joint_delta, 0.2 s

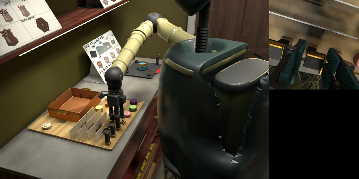R joints 103 11 75 128 -87 -73 89, 415 141 79, 0 0 -100, 44 -90 0, 39. Torso joints 654. Base. Camera -477 794 828, 66 -58 -47, -67 -74 -3

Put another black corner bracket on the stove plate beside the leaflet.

R500500500500500500500480 B500500500
